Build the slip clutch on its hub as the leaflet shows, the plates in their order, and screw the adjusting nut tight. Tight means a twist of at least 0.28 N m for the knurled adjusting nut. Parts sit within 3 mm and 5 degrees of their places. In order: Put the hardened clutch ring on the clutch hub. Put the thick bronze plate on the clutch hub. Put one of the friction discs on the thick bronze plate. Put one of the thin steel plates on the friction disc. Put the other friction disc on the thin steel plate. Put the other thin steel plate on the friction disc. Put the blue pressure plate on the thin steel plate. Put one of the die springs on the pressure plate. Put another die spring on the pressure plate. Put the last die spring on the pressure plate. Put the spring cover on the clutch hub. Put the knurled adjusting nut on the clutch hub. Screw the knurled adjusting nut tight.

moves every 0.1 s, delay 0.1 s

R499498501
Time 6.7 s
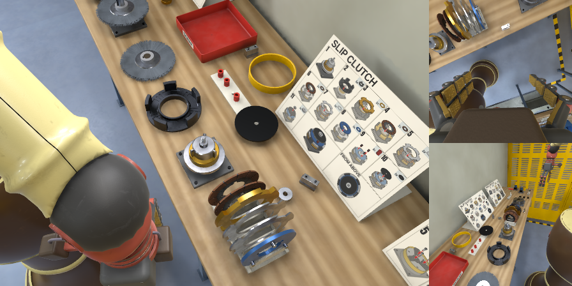C558 R474644280499600500509500400132e405511327

R500501505500499500500
R503505510500498500500
R506511517500497500500
R509515523500496500500
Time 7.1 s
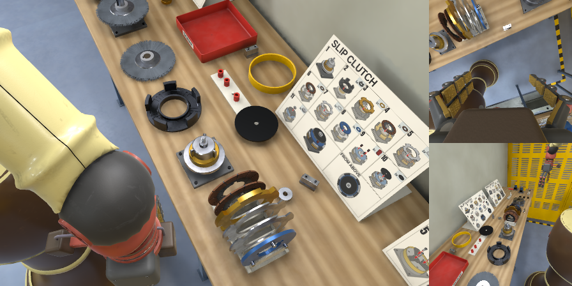C558 R476647284499600500511501401132e407512328

R510520529500494499500
R511522533500493499500
R512523534500493499500
R513523533500494499500
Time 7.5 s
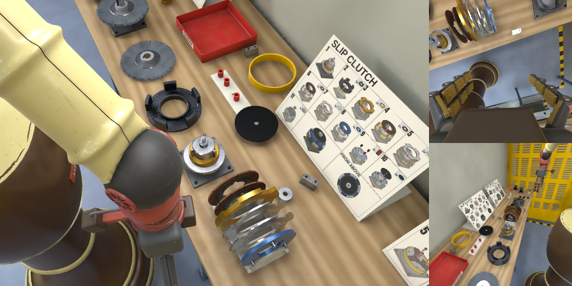C558 R482657297499600500520500402132e413515330

R513523532500494500500
R513522532501493500500
R512521530501493499500
R510519527501494499500
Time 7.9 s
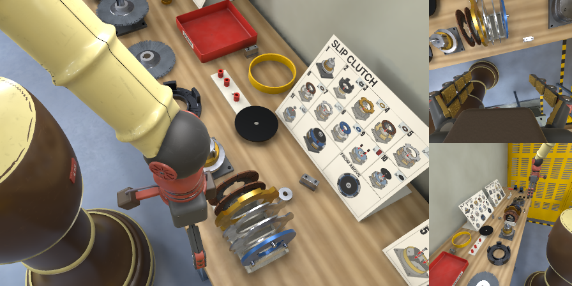C558 R488667310498600500530500405132e422520333

R507514521500496499500
R505509515500497499500
R502505509
hold
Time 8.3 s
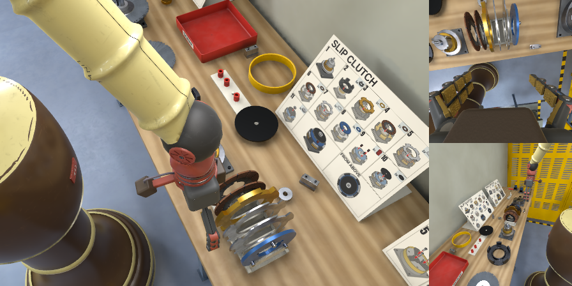C558 R491672316499600499534500406132e426522335

hold
hold
hold
hold
R498497501
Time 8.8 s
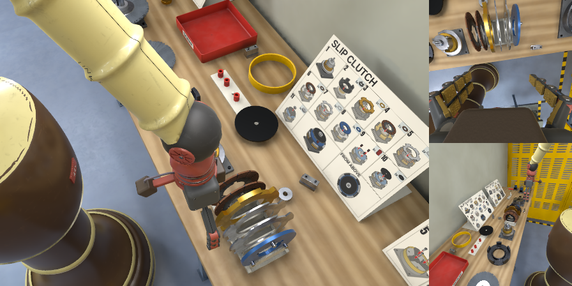C558 R491672317499600500534500406132e426522336

hold
hold
hold
R499499501
R497501507
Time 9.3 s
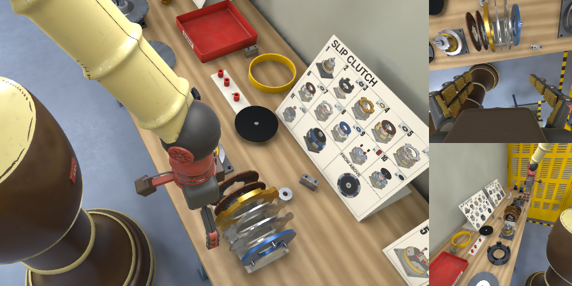C558 R491672317499600500534500406132e426522336

R495504514500499500500
R493507523500498500500
R492509530500497499500
R491511536500497499500
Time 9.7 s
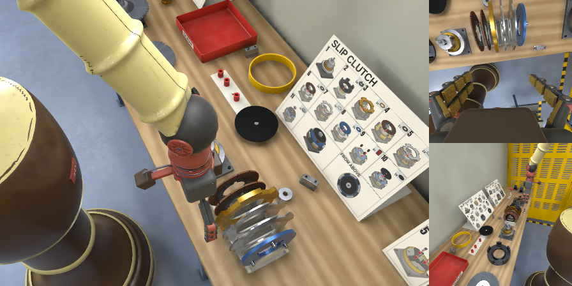C558 R489675324499600500536500407132e426522340

R490512538500496500496
R489513540501496500500
R487514541501497500495
R488513541501497500505
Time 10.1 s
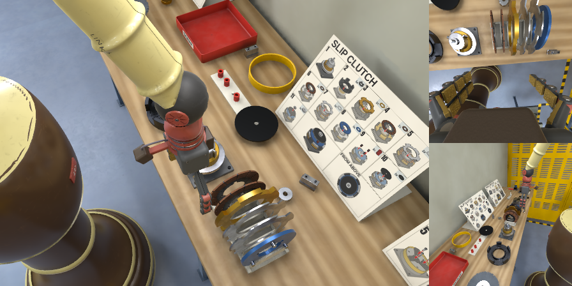C558 R485681341499600499541499409132e428524348

R488513541501496500500
R489513540501496500500
R490513538501497500500
R491511534501497500500
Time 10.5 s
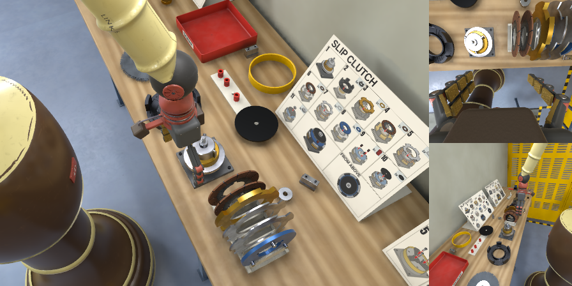C558 R481687356499600498545499411127e430526355

R491509529
R493506520502498499500
R495504512502498500503
R497502505501499500503
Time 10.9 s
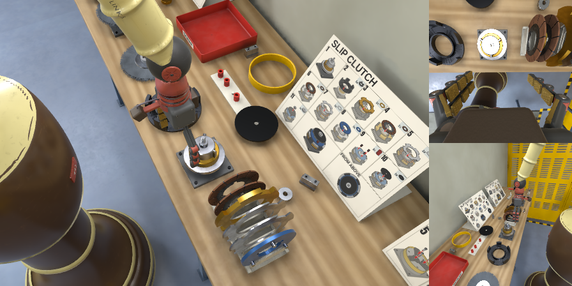C558 R478691370499600499548499412128e431529363

R499500501501500500495
hold
hold
R499498499500500500505
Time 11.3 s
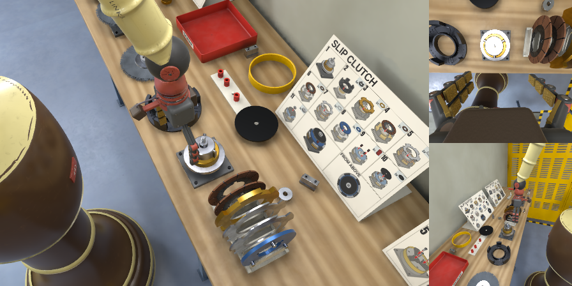C558 R478692371499600500549500413130e431529363

hold
hold
hold
hold
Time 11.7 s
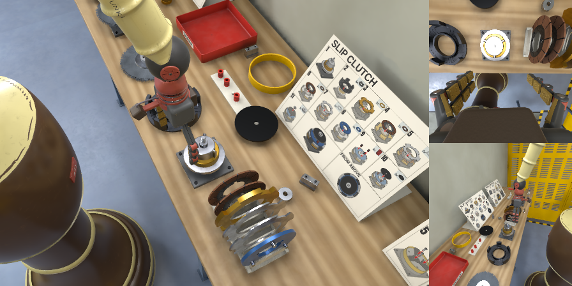C558 R478692371499600500549500413125e431529363

hold
R499499497
hold
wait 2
R498498506500499500500
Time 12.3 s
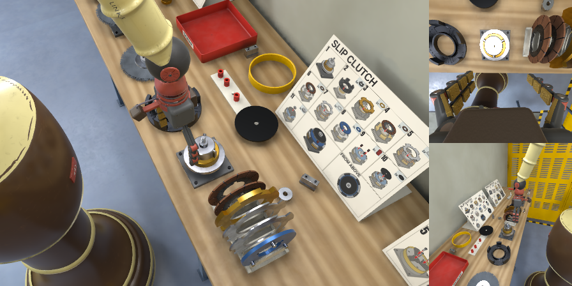C558 R478692370499600500549500413125e431529363

R496499513500498500503
R494501521500497500503
R492503527500496500496
R491504533501495500500
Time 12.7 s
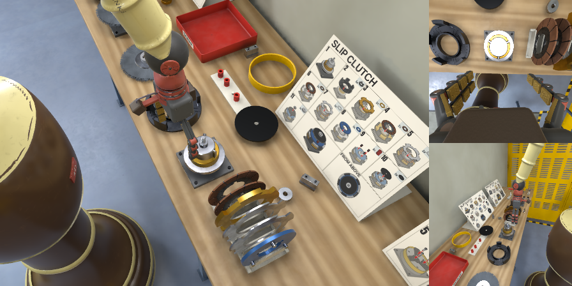C558 R476693377499600499551500414125e431530368

R491505536501494500494
R492507536501494500500
R493509536501494500493
R493509536501494500500
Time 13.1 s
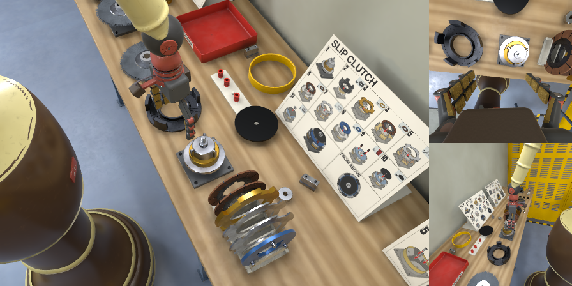C558 R473696393499600499558500419117e431533378

R494510535501495500500
R495511534501495500500
R495513533501495500496
R495515533501494500500
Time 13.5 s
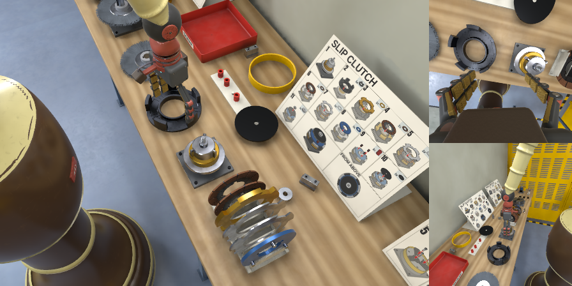C558 R472701407499600499564500423117e432537386

R495518532501494500500
R496517528501496500500
R497514523501497500500
R498509516502497499500
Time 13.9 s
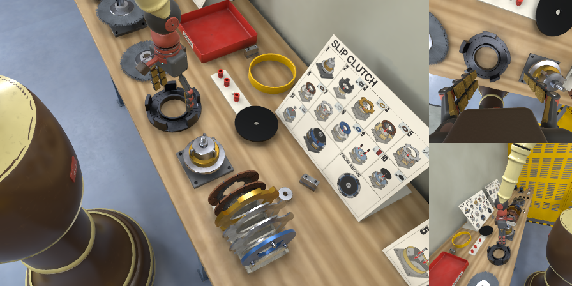C558 R470709421499600498570499428113e433544396

R498506510
R498502504501499500500
hold
hold
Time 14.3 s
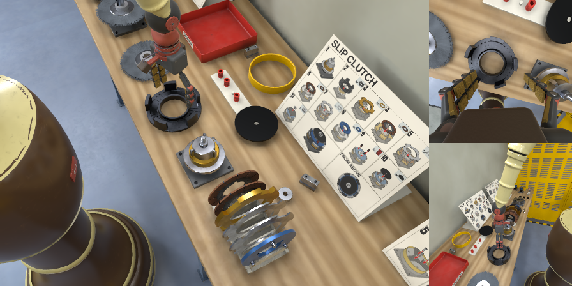C558 R470712427499600499572500430113e434547400

R498502501500500500503
R496506503
R494512504
R494515506
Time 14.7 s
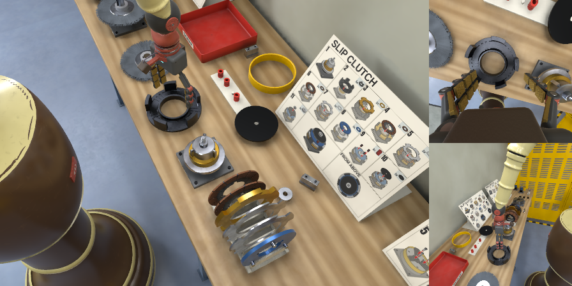C558 R469714428499600499572500430113e434550402

R493518507501500500503
R493519509501500499494
R492518507
R494515506500500500494
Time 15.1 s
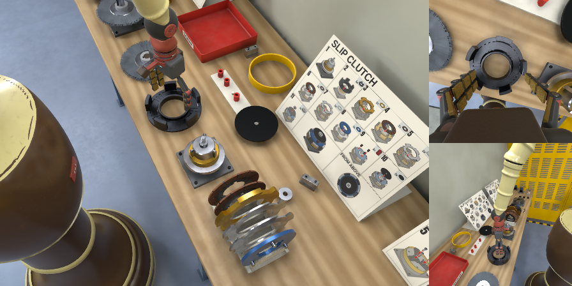C558 R467722431499600499572500430116e435555406

R496510505500500500504
R497506503
R498502501
R499499499501500500500
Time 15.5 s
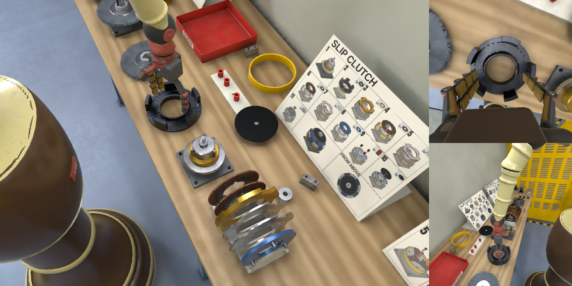C558 R465728434499600499572500430110e436560409

hold
hold
R499499499
hold
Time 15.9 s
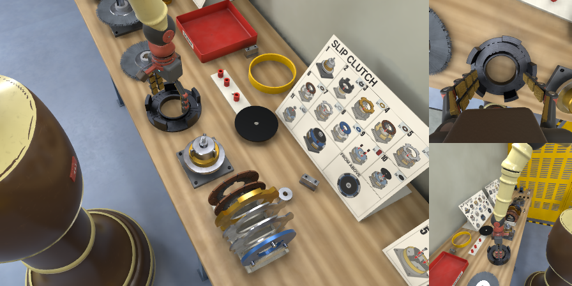C558 R465728433499600500572500430110e436560409

hold
hold
R499499499
R500501499
R500503500
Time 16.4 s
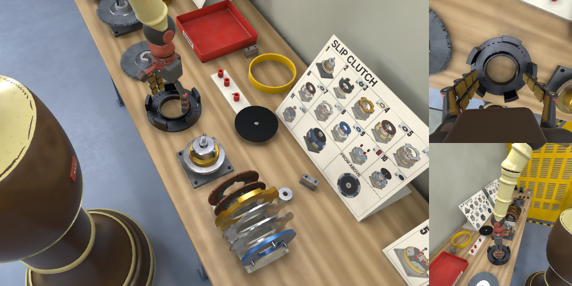C558 R465728434499600500572500430110e436561409

R501503500
R501504499
R501504498
R500504499
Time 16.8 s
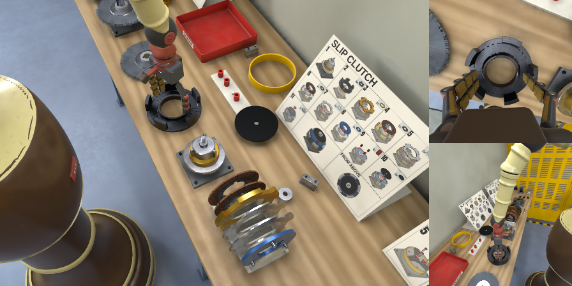C558 R466730434499600499572500430110e437562410

R500503500
R499504499
R499504499
R499504499
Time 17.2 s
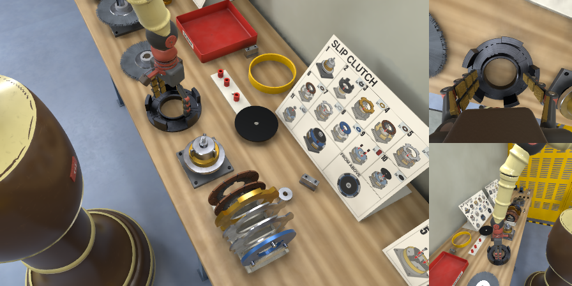C558 R466733434499600499572500430110e438565411

R499504499
R499504498
R500504499
R500504500
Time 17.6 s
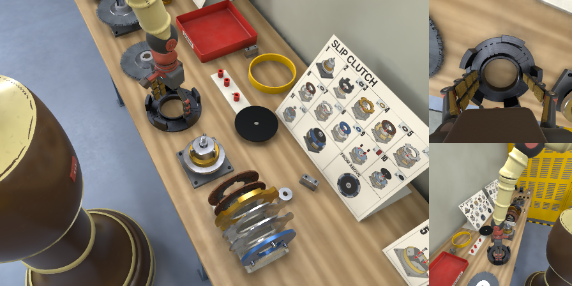C558 R466736434499600499572500430110e439567411

R500504500
R499503499
R499502498
hold
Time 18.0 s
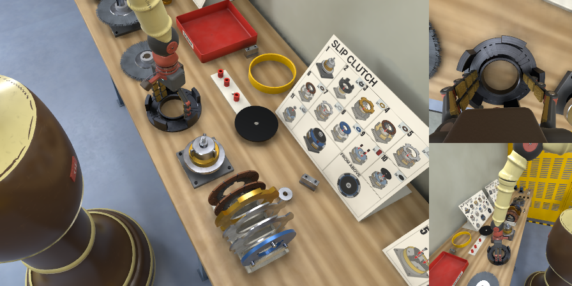C558 R466738434499600500572500430110e439569411

hold
R498500498500500500490
R498500498500500500490
R498500498500500500490
hold
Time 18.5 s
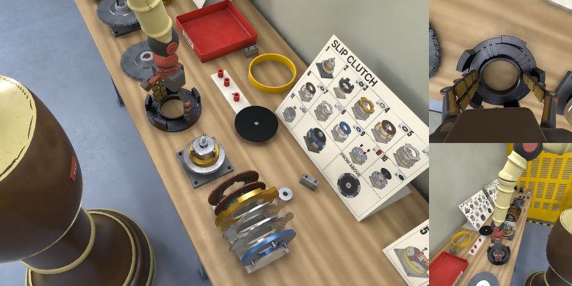C558 R466738434499600500572500430111e440569411

hold
R498500498500500500490
R498502498500500500482
hold
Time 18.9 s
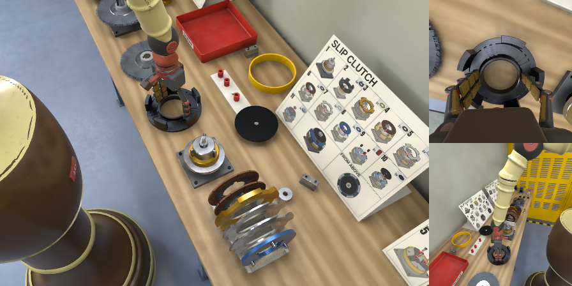C558 R466737434499600500572500430102e439569411

hold
hold
hold
hold
